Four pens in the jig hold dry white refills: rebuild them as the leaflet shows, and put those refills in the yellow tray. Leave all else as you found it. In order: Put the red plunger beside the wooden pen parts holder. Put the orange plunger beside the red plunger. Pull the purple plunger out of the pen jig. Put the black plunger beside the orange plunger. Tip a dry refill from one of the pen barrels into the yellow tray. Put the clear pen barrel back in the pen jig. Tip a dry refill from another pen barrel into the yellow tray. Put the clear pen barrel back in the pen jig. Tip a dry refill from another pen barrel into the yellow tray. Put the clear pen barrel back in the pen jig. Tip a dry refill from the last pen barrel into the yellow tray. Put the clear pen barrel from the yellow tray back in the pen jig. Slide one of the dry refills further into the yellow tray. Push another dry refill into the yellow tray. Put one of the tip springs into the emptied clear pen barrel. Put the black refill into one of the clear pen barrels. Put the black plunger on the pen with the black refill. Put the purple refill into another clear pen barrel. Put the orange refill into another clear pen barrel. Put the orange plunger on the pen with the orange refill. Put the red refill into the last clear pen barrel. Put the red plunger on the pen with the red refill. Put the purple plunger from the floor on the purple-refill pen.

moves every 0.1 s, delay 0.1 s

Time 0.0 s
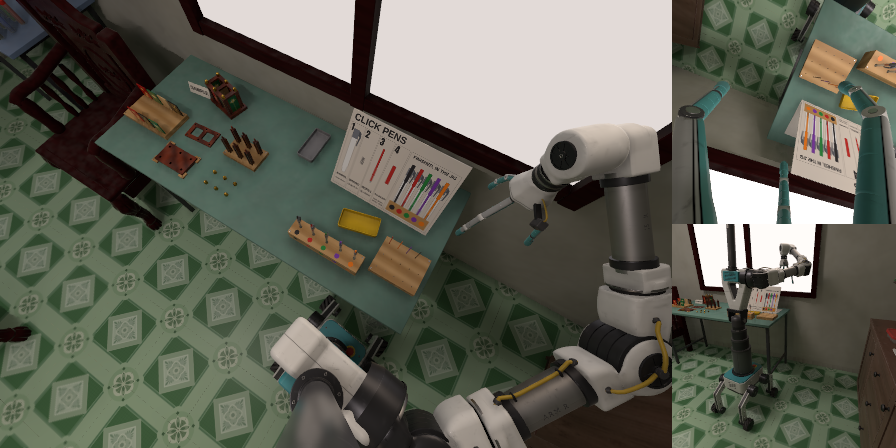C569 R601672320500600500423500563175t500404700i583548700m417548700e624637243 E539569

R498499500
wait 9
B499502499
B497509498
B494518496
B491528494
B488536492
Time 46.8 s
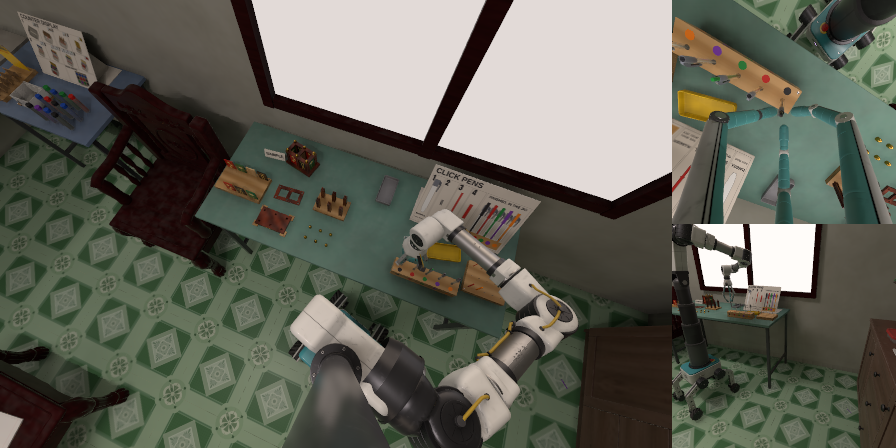C569 R570782324500600500408500538025t500481699i517510699m484509699e626684260 E539569

R499501500
Rt500503500i498499500m502499500
Rt500505500i496498500m504498500
Rt500505500i496498500m504498500
Rt500505500i496498500m504498500
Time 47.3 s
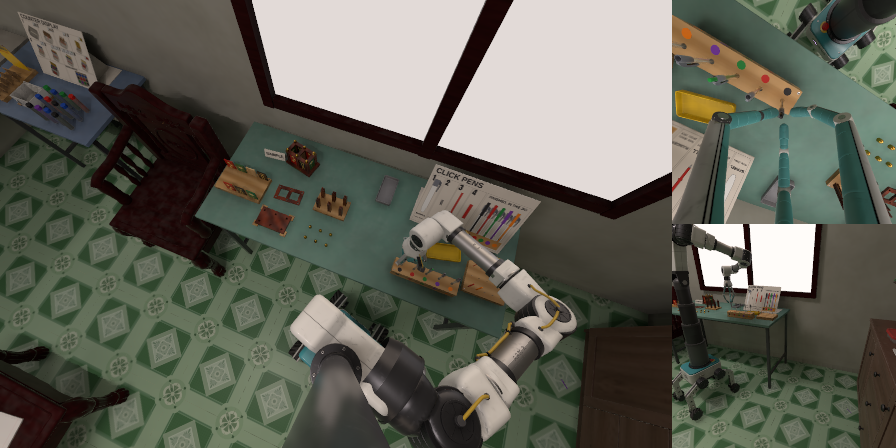C569 R570783324500600500407500538019t500485699i514508699m486508699e626685260 E539569

Rt500505500i496498500m504497500
Rt500505500i496498500m504497500
Rt500505500i496498500m504497500
Rt500505500i496497500m504498500
Rt500501500i496497500m505498500
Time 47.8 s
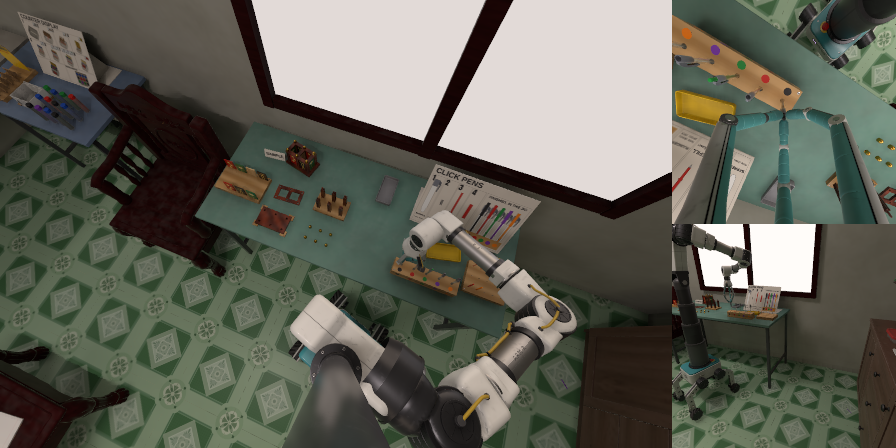C569 R570783324500600500407500538005t500492700i508505699m492504700e626685260 E539569

Rt500502500i500499500m501500500
Rt500506497i495497497m506497497
Rt500511496i489494495m510494495
Rt500511495i488493494m512493494
Rt500510496i488493495
Rm511493495
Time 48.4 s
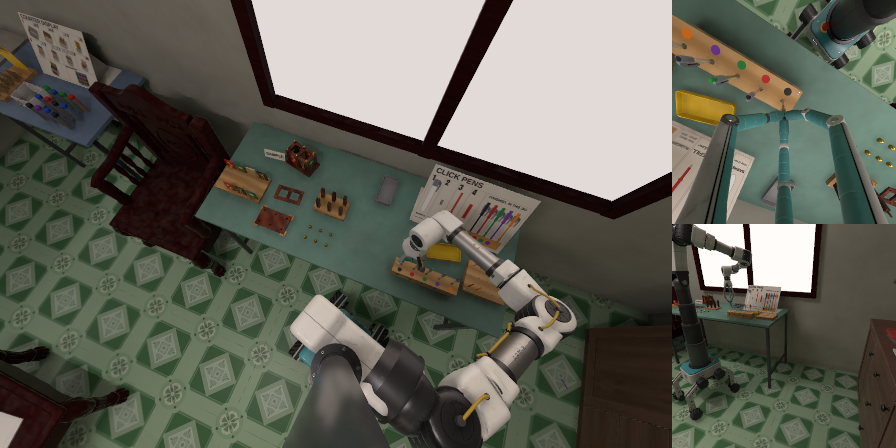C569 R570783324500600500407500538001t500493699i506504699m494503699e626685260 E539569

Ri489493495
hold
hold
R502498499
R505498498
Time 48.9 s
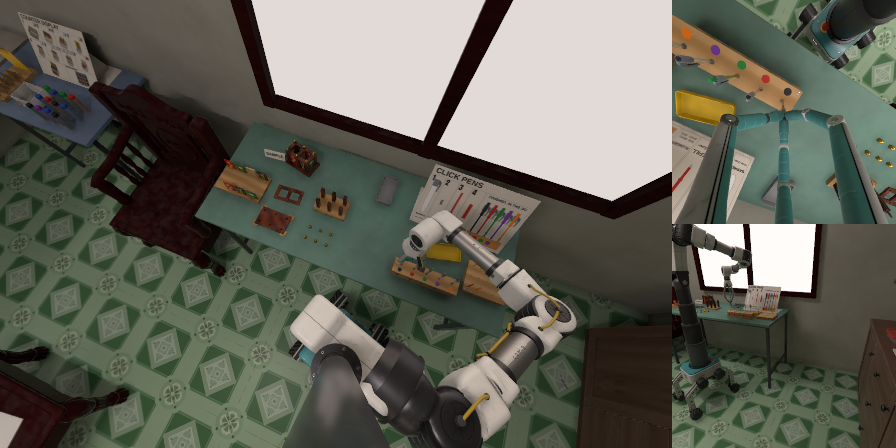C569 R570783324500600500407500538001t500493699i506504699m494503699e626685260 E539569

R508498497
R508499496
hold
hold
R501498499t500508497i490491495m512493495
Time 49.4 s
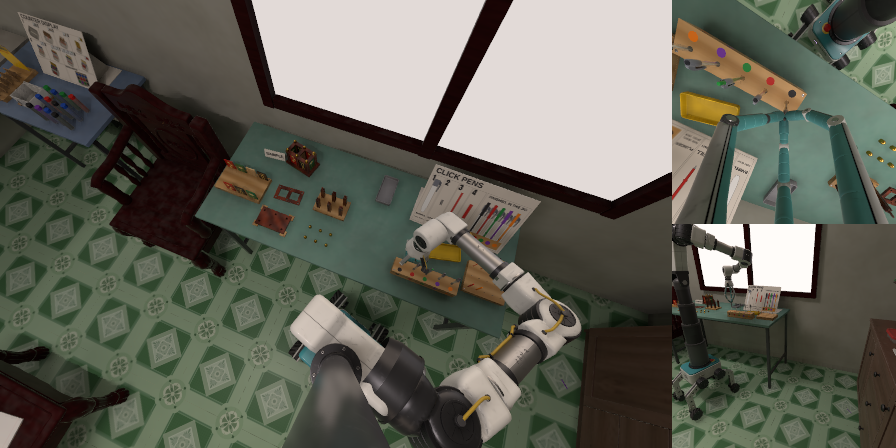C569 R573782323500600500407500538001t500494699i506505699m494503699e627684257 E539569

R500497499
R500495499
R500493499
R499493500500500500500i489490495
R497494501
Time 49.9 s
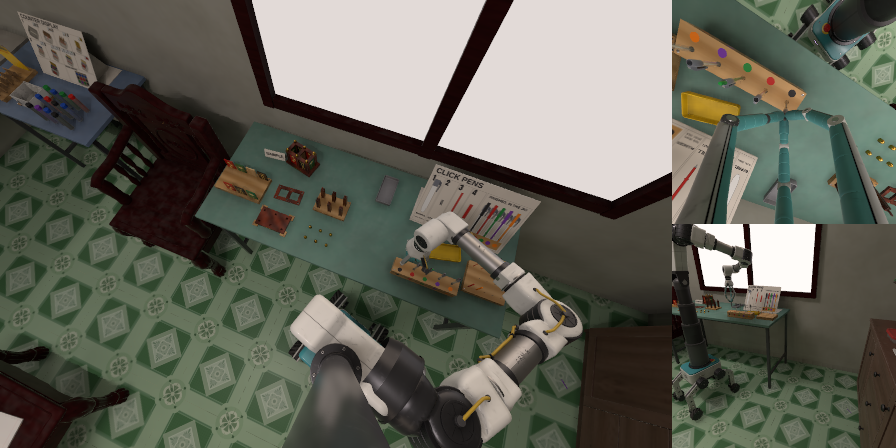C569 R573781322500600500407500538001t500494699i507505699m494503699e628684257 E539569

R497492501e501494503
R497488500
R498484499i488493495
R499481499
R499485500
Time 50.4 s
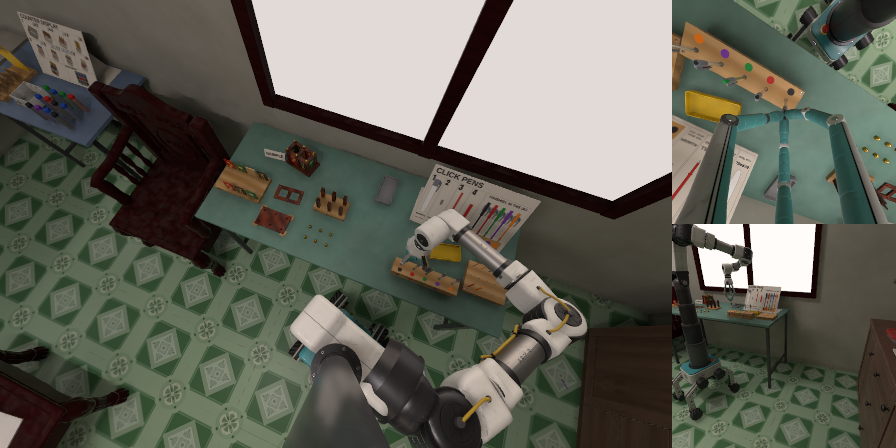C569 R573777323500600500407500538001t500494699i508503699m495503699e628681258 E539569

hold
hold
hold
hold
R499494500
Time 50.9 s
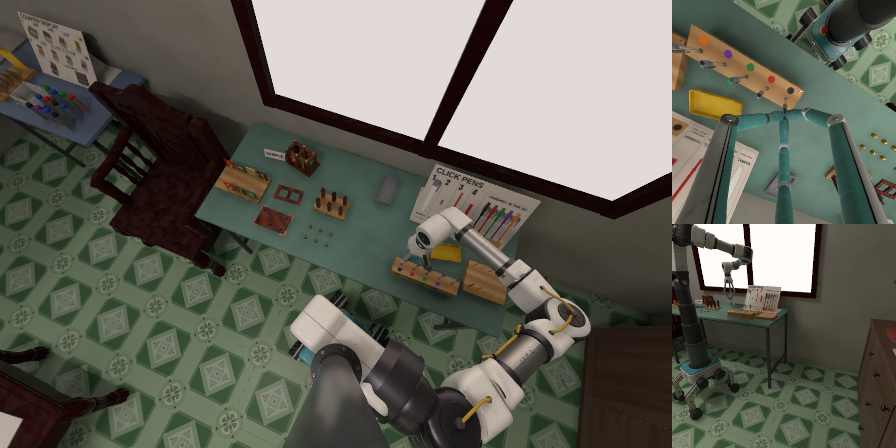C569 R573774323500600500407500538001t500494699i508504699m495503699e629679258 E539569

R501488500
R505478499i487494494m510493495
R511472496
R528474489
R547481483
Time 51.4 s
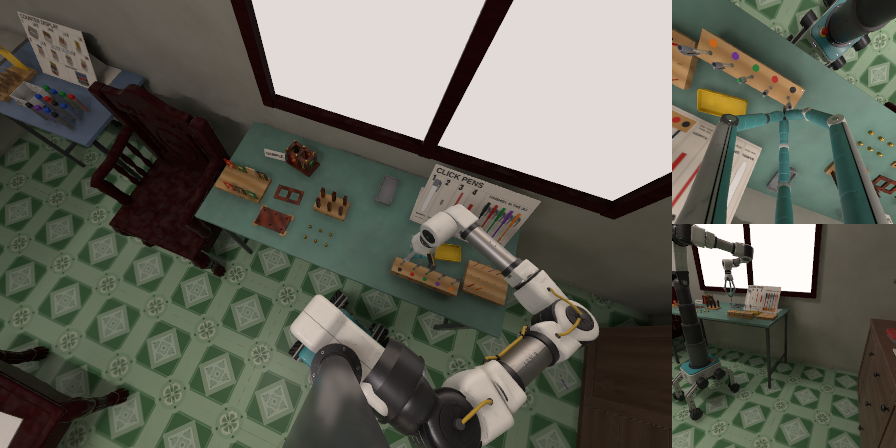C569 R575767322500600500407500538001t500494699i507504699m495503699e631676256 E539569

R560490478
R565495477e520486449
R566497477
R566498477
R566498477
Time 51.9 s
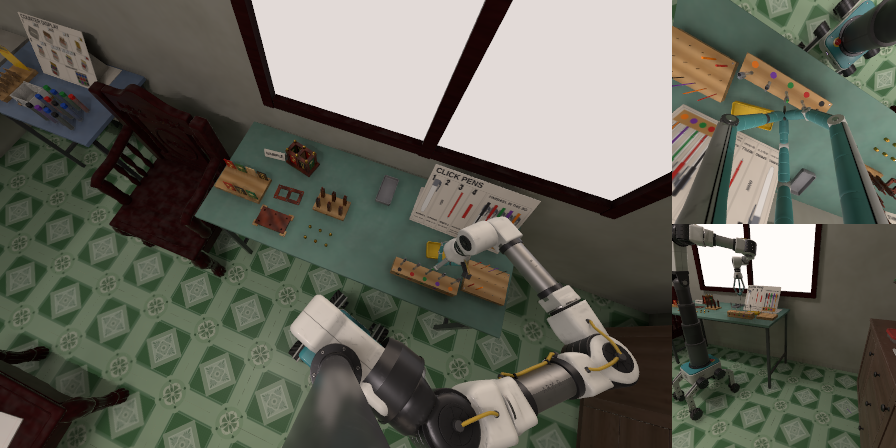C569 R601763314500600500407499538001t500494699i507504699m495503699e639670238 E539569

R566499477
R566499477
R565499477
R566499477500500499500e502494468
R565500477e501494471
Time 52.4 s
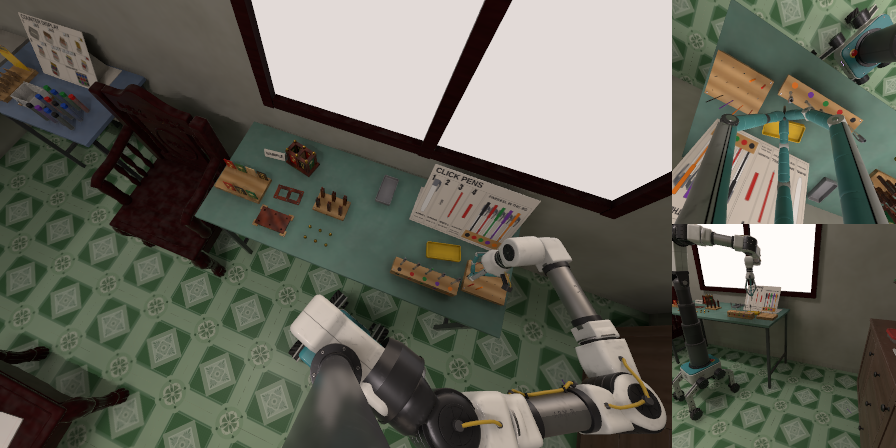C569 R629763304499600500407499538001t500494699i507504699m495503699e641668220 E539569

R565504477e500497476
R563511477e500500484
R558524479e499508492
R552536482
R538548486
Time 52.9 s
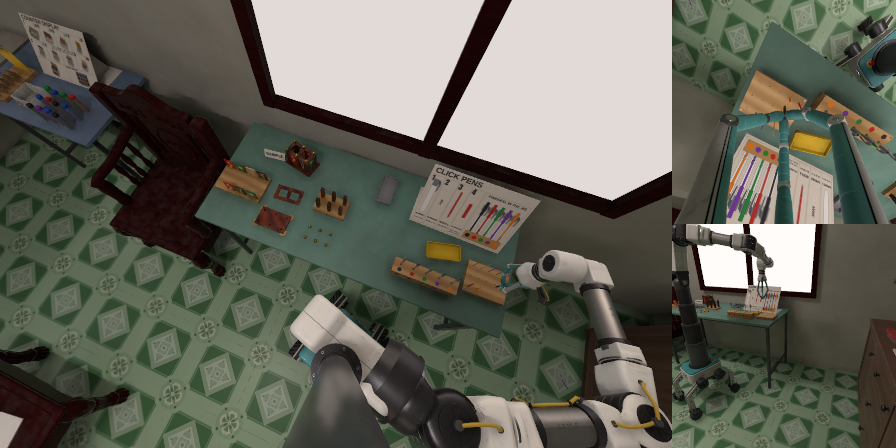C569 R656769295499600500407499538001t500494699i507504699m495503699e641667212 E539569

R524553491
R511547495
R503536498
R500521499
R498510500
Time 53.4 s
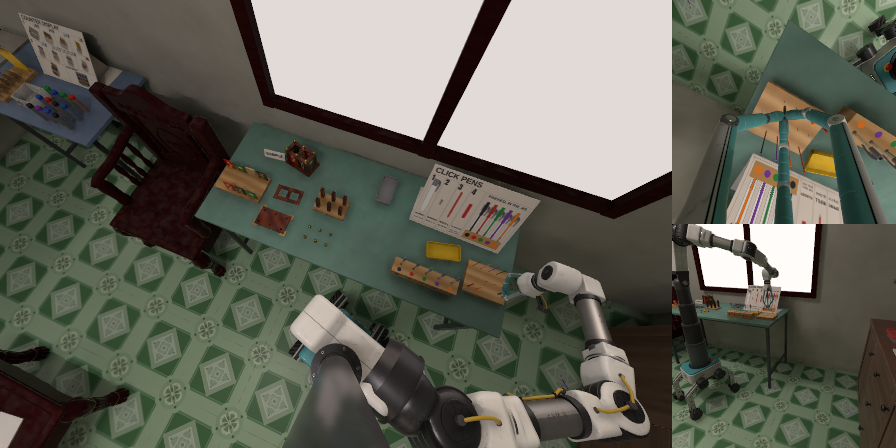C569 R665788292499600500407500538001t500494699i507504699m495503699e639676215 E539569

R498503500
R498500500t501508498i487494495m511494495
hold
hold
hold
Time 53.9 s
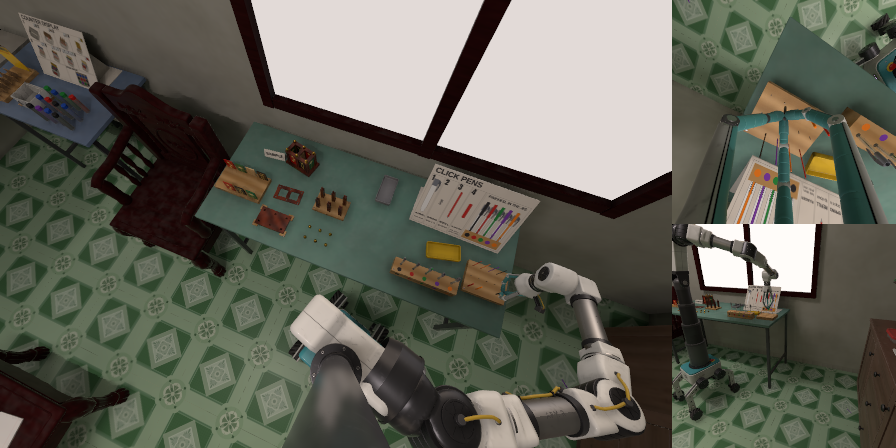C569 R665790292500600500407500538001t500494699i507504699m495503699e639677216 E539569

R499504500
R499510500
R499514500
R499514501
R499511500
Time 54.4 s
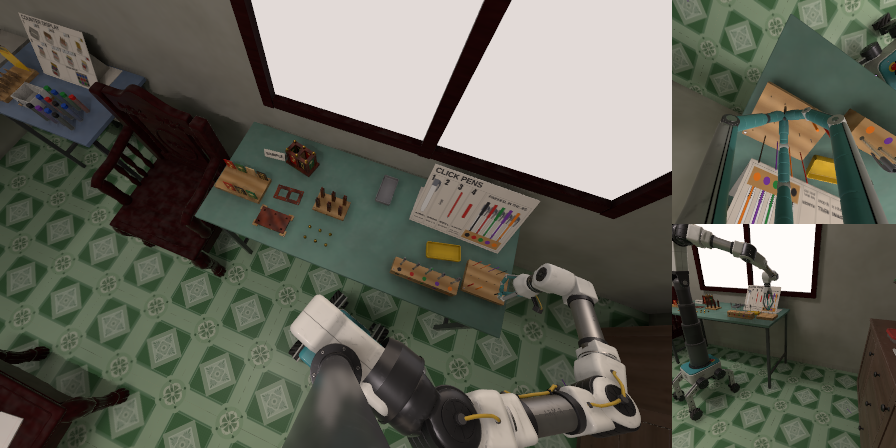C569 R665794292500600500407500538001t500494699i507504699m495503699e639679217 E539569

R498508500
R499505500
R498504500
R498503500
hold
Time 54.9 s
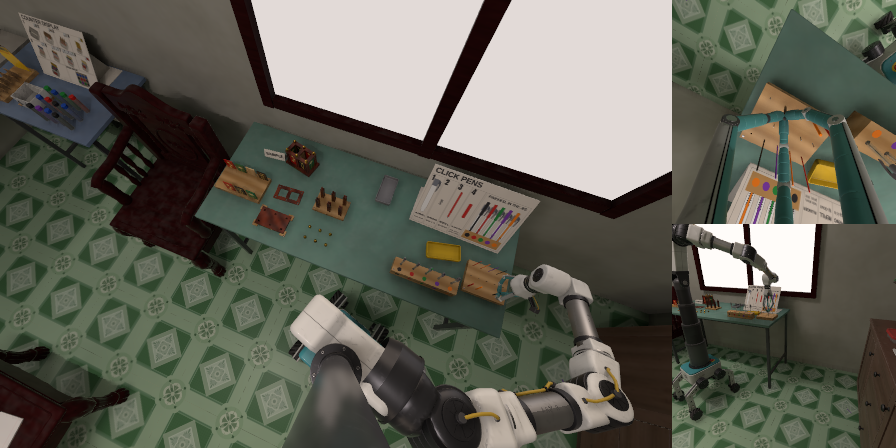C569 R665798292500600500407500538001t500494699i507504699m495503699e638681219 E539569

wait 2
R498499500
R498501500
R497502500
R497502500t501506498i490495497m508496497
Rt500502499i497498499m503499499
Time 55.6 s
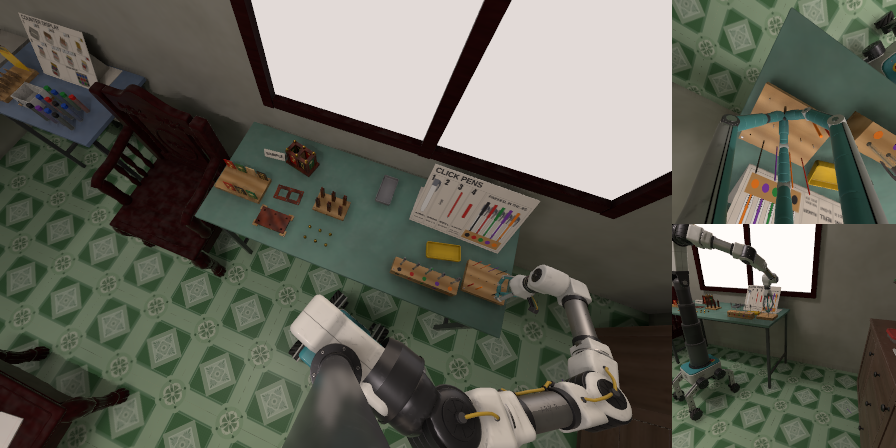C569 R665799292500600500407500538001t500494699i507504699m495503699e638682219 E539569

Rt500499500i501500500m499500500
Rt500499500i501501500m499500500
Rt500498500i501501500m498501500
Rt500498500i501501500
Rt500493500i504503500m495503500
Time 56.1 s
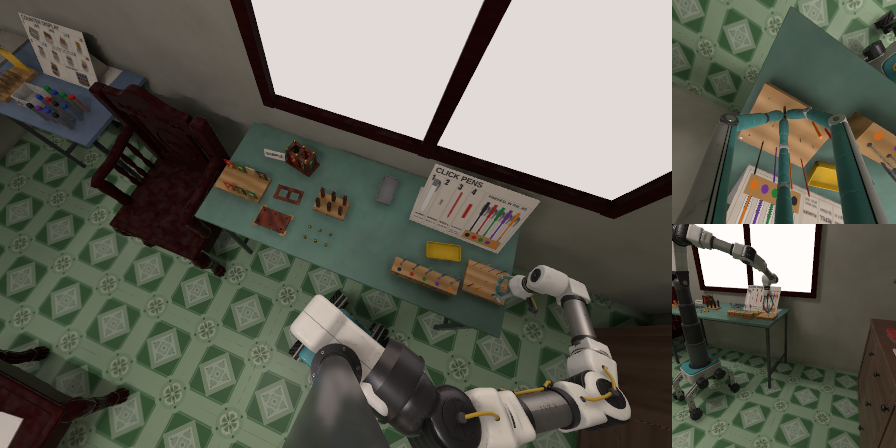C569 R665799292500600500407500538005t500492700i509505699m493504699e638682219 E539569

Rt500492500i506504500m493504500
Ri504502500
Ri502501500
R498496500t500498500i502501500m498502500
R499486500500503501500t500498500m498502500
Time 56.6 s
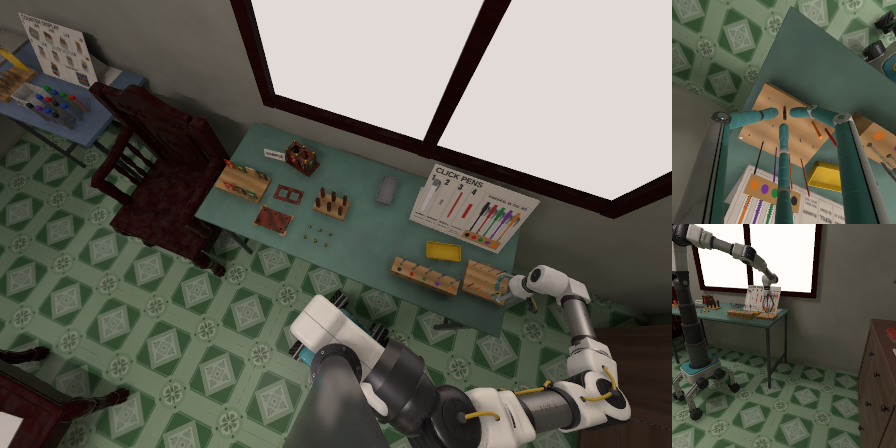C569 R665799292500600500407500538021t500483700i514509699m485508699e638682219 E539569

R499473499501507503500t500498500i502501500m498501500
R499457499501512506500
R497447498502516508500
R495449499503520510500
R492458497503521510500
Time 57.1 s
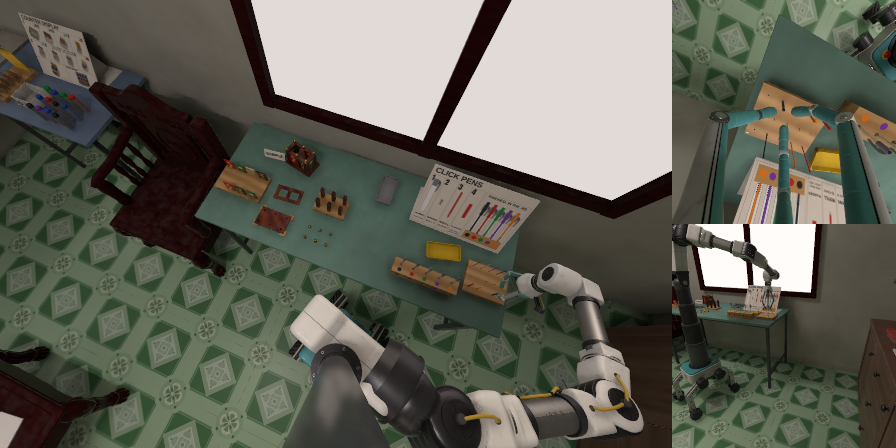C569 R664788292495600502413495548026t500481700i517510699m483510699e639677215 E539569

R489471497504522511500
R487482496504522511500
R485491496505522510500
R484496495505521510500
R483499495506521510500
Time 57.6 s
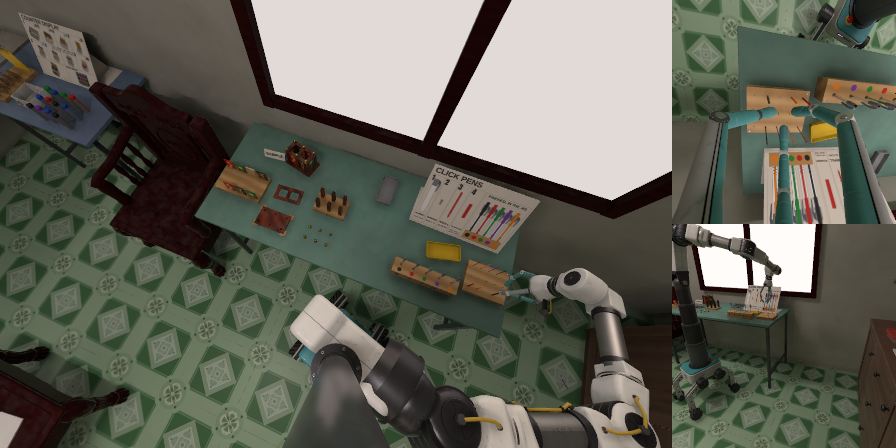C569 R660776291482598511434479572026t500481700i517510699m483510699e639674206 E539569

R483500494507521510500e496501475
R482501495508521510500
R483500495509521510500
R482501495509521510500
R482500494510520510500
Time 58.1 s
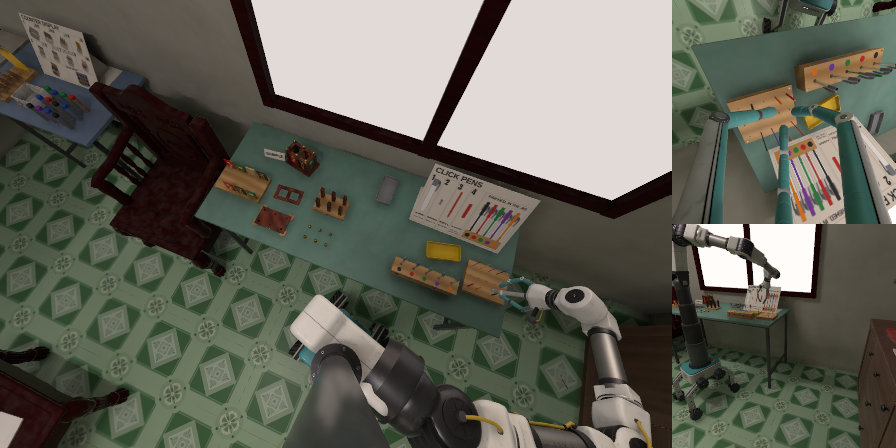C569 R652776291474592528463464586026t500481700i517510699m483510699e637674195 E539569

R482501494510520511500
R482501494510519511500
R482501495511519511500
R481501495511519511500
R481501495512519512500
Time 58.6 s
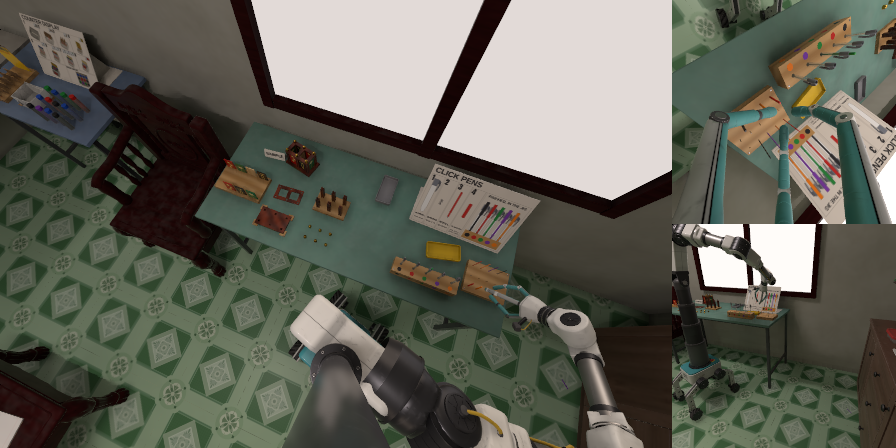C568 R645776290472583548496449586026t500481700i517510699m483510699e633675182 E539569

R482502494512518512500
R482502494512518512500
R482502495513518512500
R482502495513517512500
R482503495513517513500
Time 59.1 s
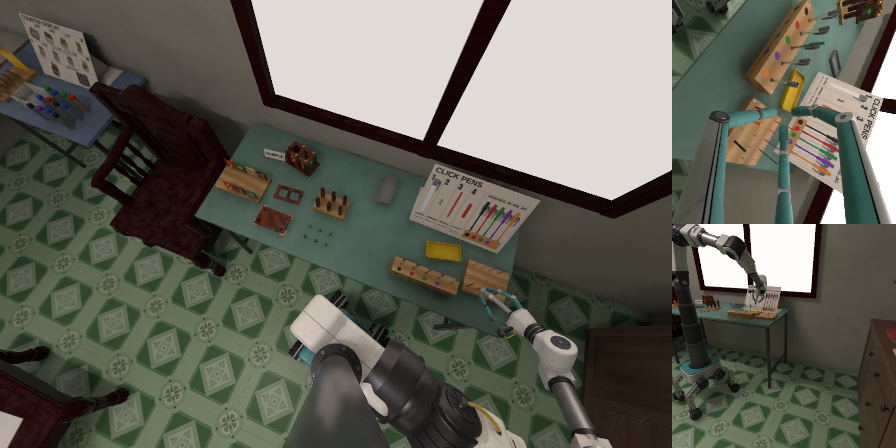C568 R638776290474568569528437573026t500481700i517510699m483510699e628675171 E539569

R483503495512517513500
R483503496512517514500
R482503496512516514500
R482503496513516514500
R482503496513516514500
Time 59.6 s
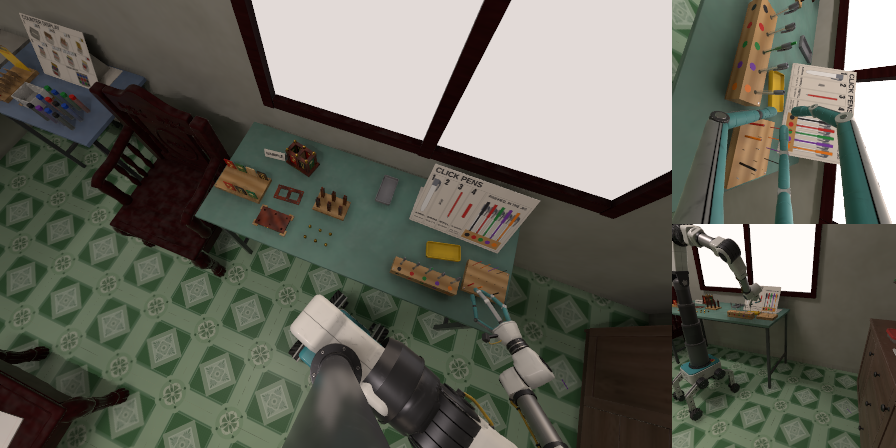C568 R632776289480549585556434551026t500481700i517510699m483510699e622680163 E539569

R482503495513516515500
R482503496512515516500
R482503496512515516500
R483503497512514516500
R482504497512514516500
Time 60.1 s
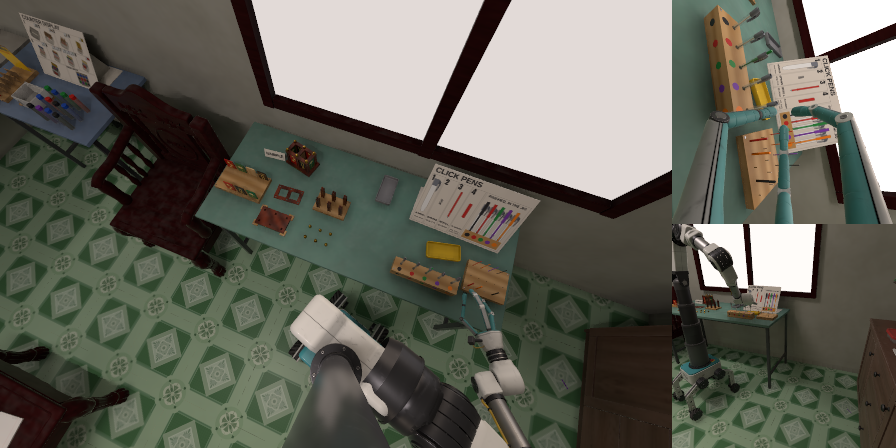C568 R625777288492529595578443525026t500481700i517510699m483510699e612691157 E539569

R484505498511514517500
R484508499511514517500
R487510501511513517500
R488515503511513517500
R492520505510513518500
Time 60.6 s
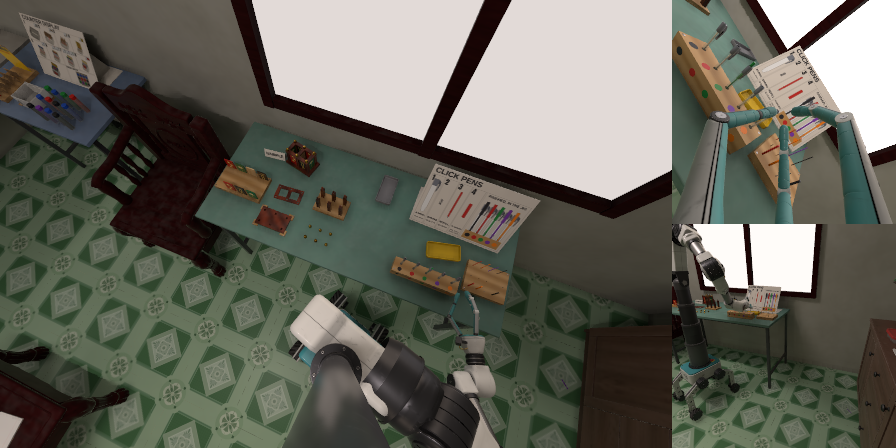C568 R620779288506513599593462499026t500481700i517510699m483510699e600703154 E539569

R494524507509512518500
R497518506507508512500
hold
R499502501501502502500
hold
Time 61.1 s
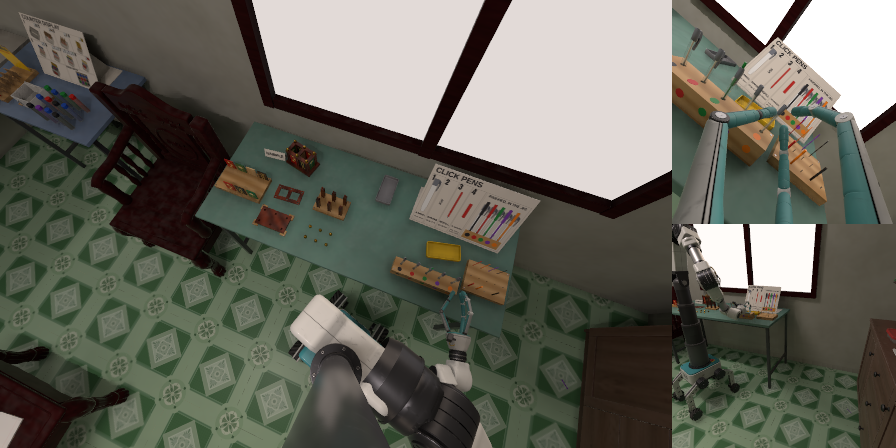C568 R619786290519503598597484482026t500481700i517510699m483510699e591716159 E539569

hold
hold
R500509504502503505500
R500518507505507510500
R499521508506508512500
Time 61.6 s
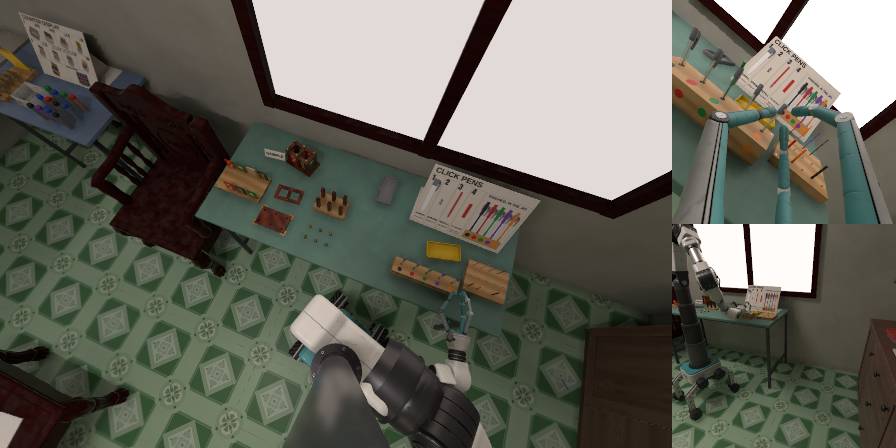C568 R620787290520503598597486480026t500481700i517510699m483510699e590716159 E539569

R498517506505507510500
R499509503503504506500
hold
hold
hold
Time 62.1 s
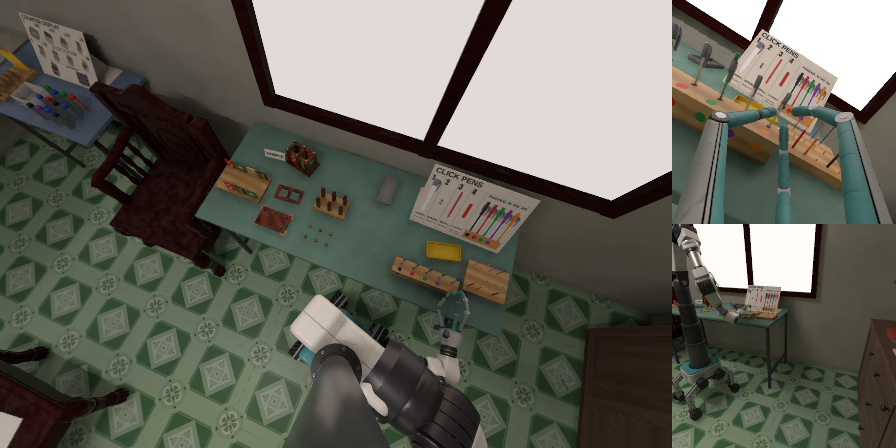C568 R620793292528500596596500472026t500481700i517510699m483510699e585724164 E539569

R502499510t500501500
R504499519t500505498i494496498m506497498
R506499525t500501500i499499500m501499500
R506500525t500503499i496497499m504498499
R505500521t500498501i502501501m498501501
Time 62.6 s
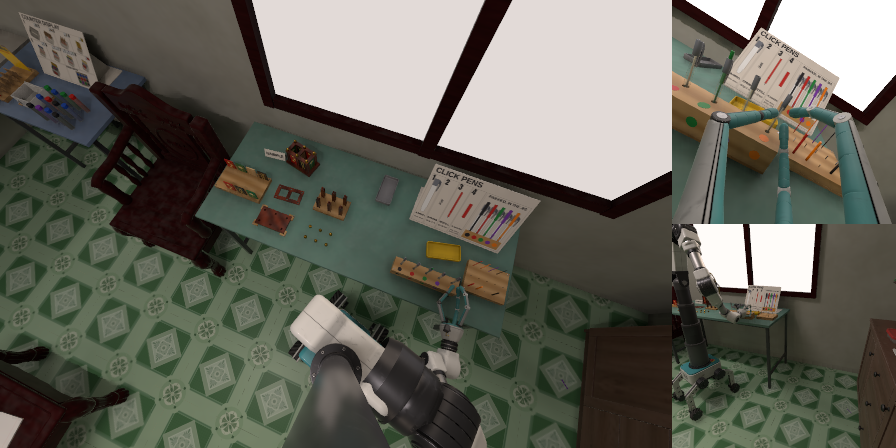C568 R622793297528500596596500472020t500483699i514508699m486508699e586726167 E539569

R504499517
hold
R500498505
hold
hold
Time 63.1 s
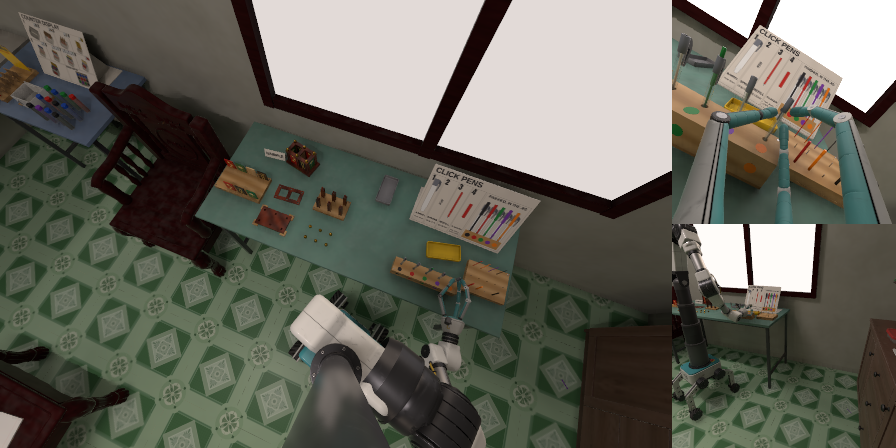C568 R624793303528500596596500472022t500482699i515508699m485509699e586728171 E539569

R499499501
Rt500503500i498499500m502499500
Rt500505500i496498500m504498500
R499499500t500505500i496498500
Rt500501500i496498500m504498500
Rt500499500i496498500m504498500
Ri496497500m504498500
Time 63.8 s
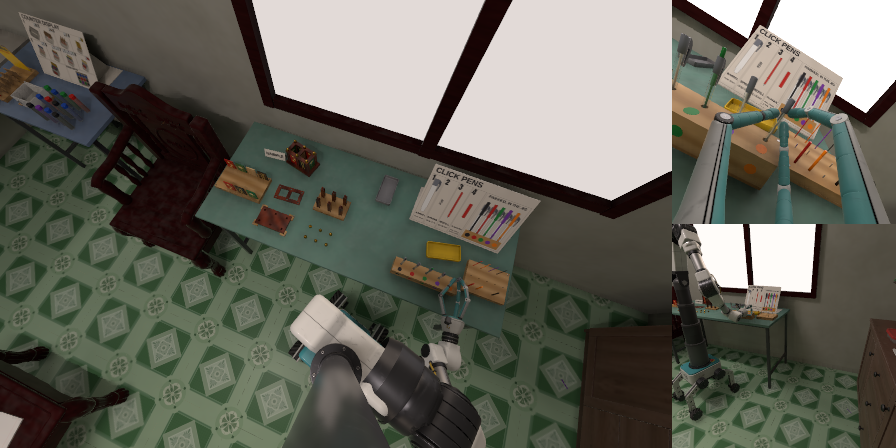C568 R624793303528500596596500472014t500485700i511506700m490506699e586728171 E539569

Ri496497500m504498500
Ri495497500m504498500
R497498501i495497500m504497500
R497492501i495497499m504497500
R497484501t500505498i495497497m504497498
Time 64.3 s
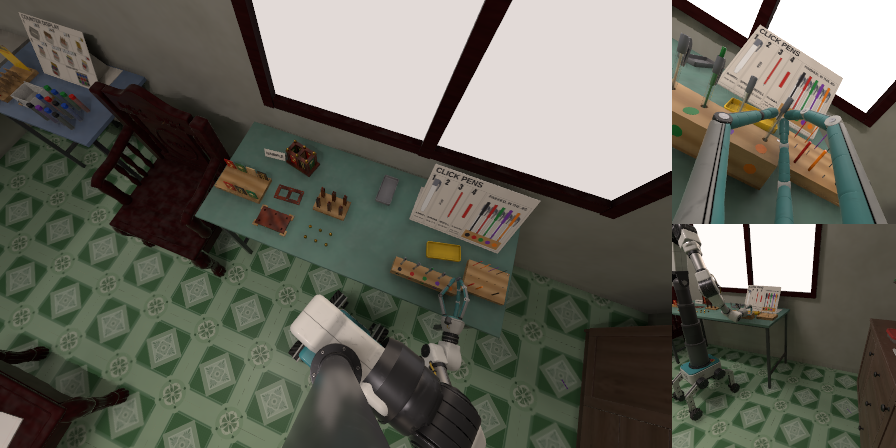C568 R623793303528500596596500472007t500483700i506504700m494504700e586728171 E539569

R499476500t500508497i493496496m507496496e506488486
R499471500t500507498
R499474500i493495497
R499479500t500506499
R499487500
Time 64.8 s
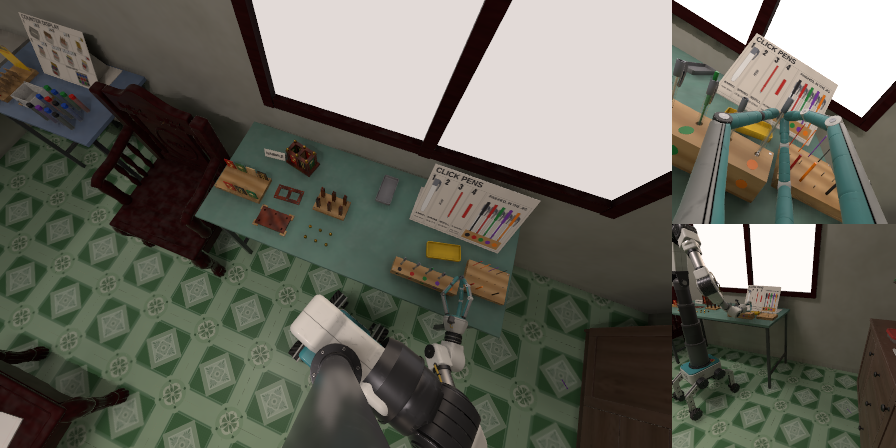C568 R623784303528500596596500472005t500485699i504503699m495503699e586724166 E539569

Rt500507498
hold
hold
R499489500499499499500
R500478500497498498500
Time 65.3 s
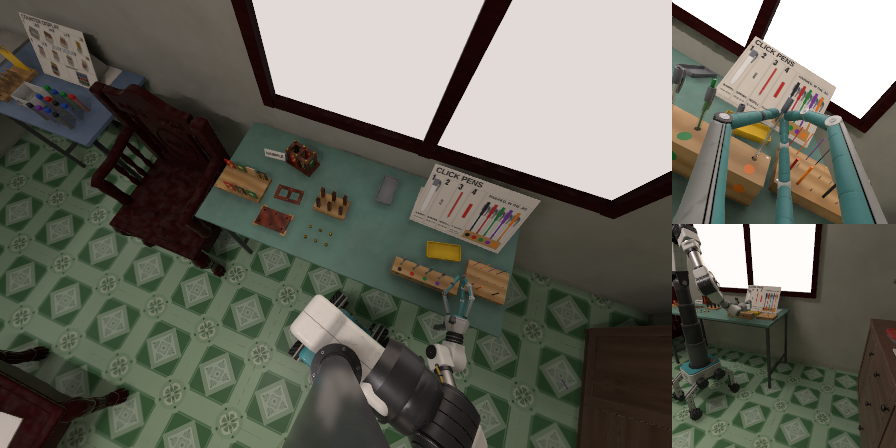C568 R623782303528500596596500472005t500485700i505503699m495503699e586723164 E539569

R501468500492495495500
R500464500488492493500
R500462501484489490500
R499462503483488489500
R499466508483487489500
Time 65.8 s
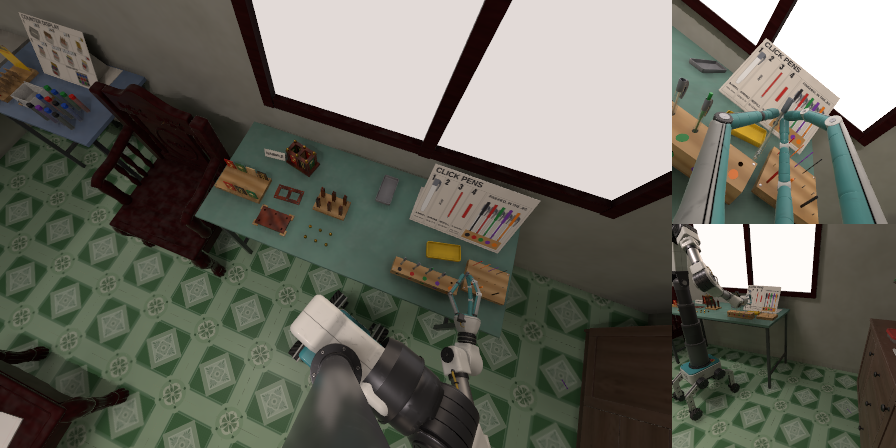C568 R624770303520512597598487482005t500485699i505503699m495503699e587716157 E539569

R498472512483488489500
R499480518482488489500
R500486523482488488500
R501491528482488488500
R501495531482488489500
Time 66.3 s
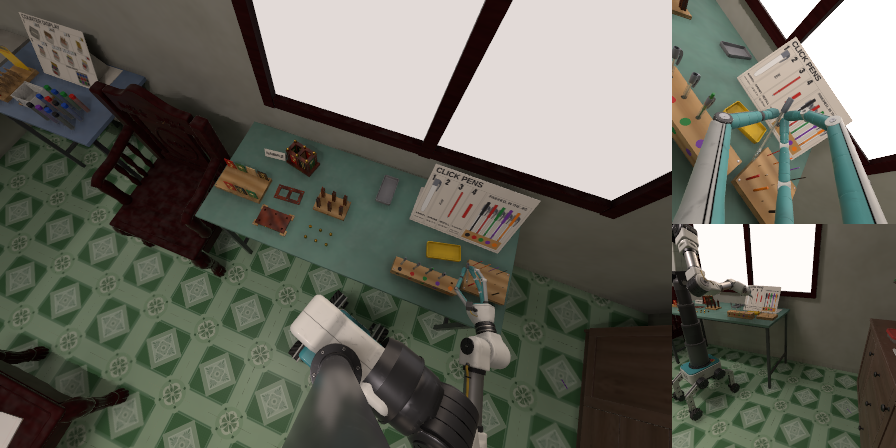C568 R623761310506535594595469505005t500485699i505503699m495503699e577724159 E539569

R501497534482489489500
R500498535482489489500
R500499537482488489500
R499500537482488489500
R499500537482488489500
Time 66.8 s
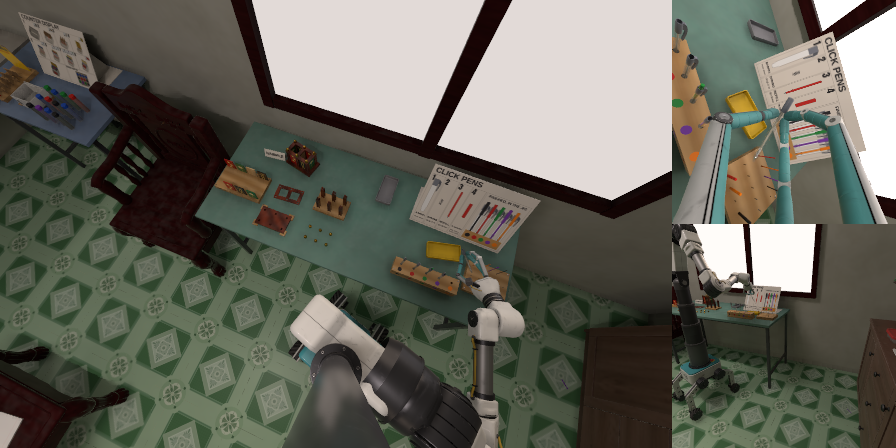C568 R623762323498557582586459530005t500485699i505503699m495503699e591728176 E539569

R499501536482488489500
R499501534482488488500
R498503533483488488500
R498506530483488488500
R498509527482488489500
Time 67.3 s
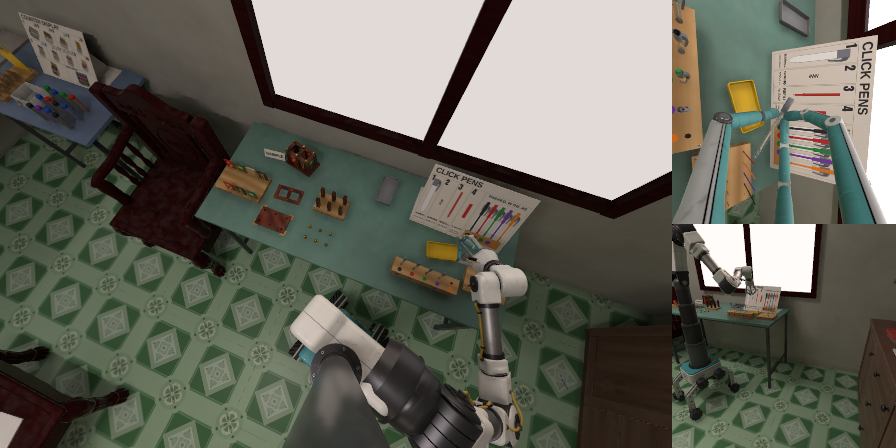C569 R623765337497577564571457555005t500485699i505503699m495503699e606727200 E539569

R498512523482488489500
R497516519482488489500
R497521514482488488500
R497526510483489488500
R497529506483489489500
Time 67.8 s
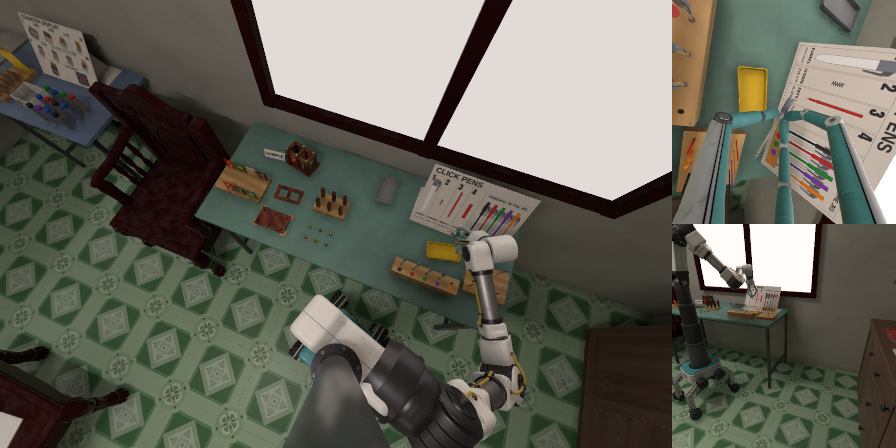C569 R623773343502591541553464577005t500485699i505503699m495504699e612723222 E539569

R497531504483489489500
R497532503482488489500
R497533503482488488500
R497533503482488488500
R496533503483488488500
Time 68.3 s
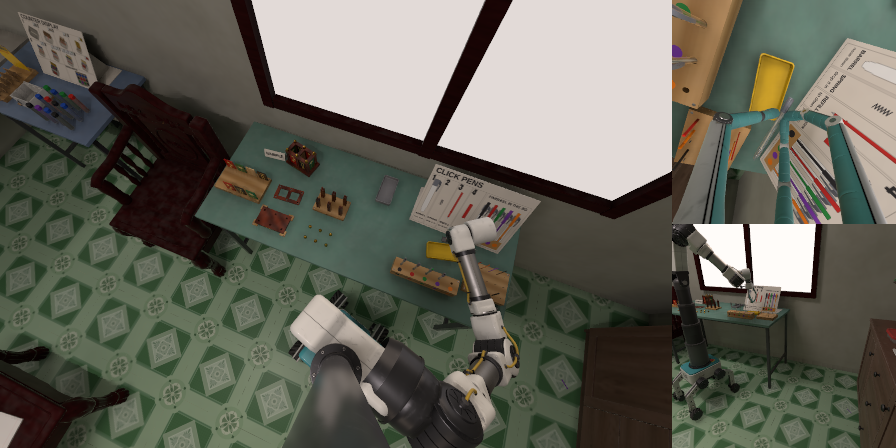C569 R623788343512598518533479592005t500485699i505503699m495504699e610721238 E539569

R496532503484489489500
R496530503485490490500
R497524502487492491500
R498517501491494493500
R498509500495496496500
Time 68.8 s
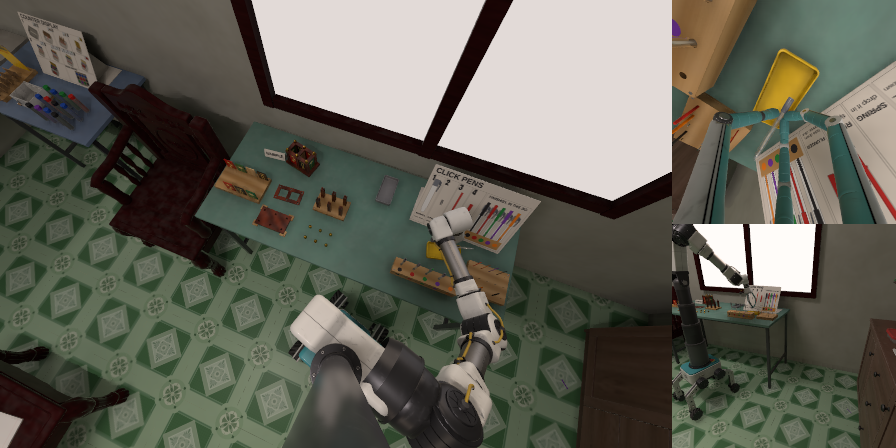C569 R623801343525597498517497598005t500485699i505503699m495504699e605720252 E539569

hold
hold
hold
R498500500499500495500
R496502500499500491500
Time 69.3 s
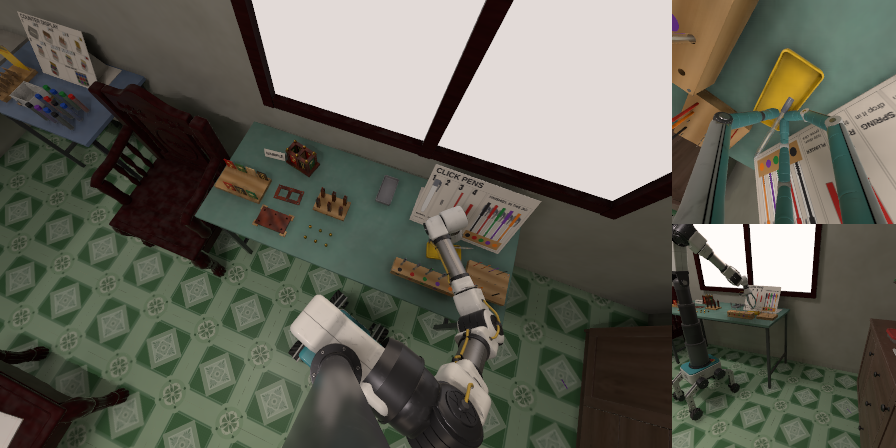C569 R623803343527596496515500599005t500485699i505503699m495504699e603720255 E539569

R494503501498501487500
R494503501498501486500
R494503501498501485500
R495503500498500485500
R494503500498500485500
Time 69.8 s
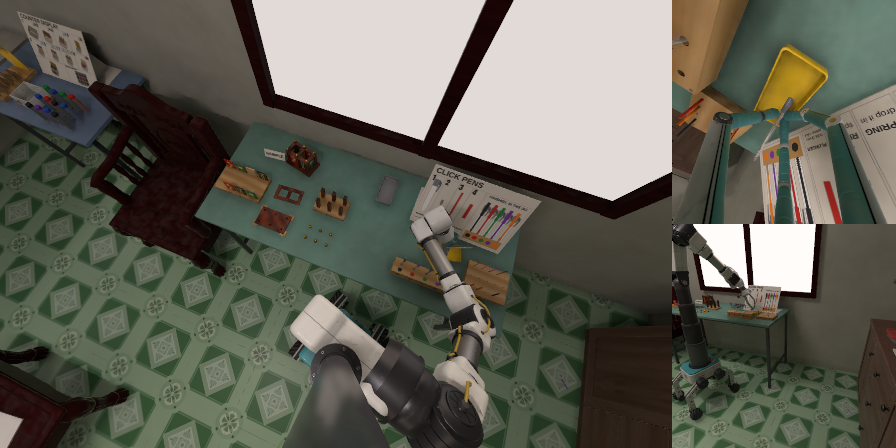C569 R623804343544589493515500599005t500485699i505503699m495504699e598722258 E539569

R495503500498501485500
R494504501499501485500
R495504500499501486500
R495504500499500488500
R496502500499500490500
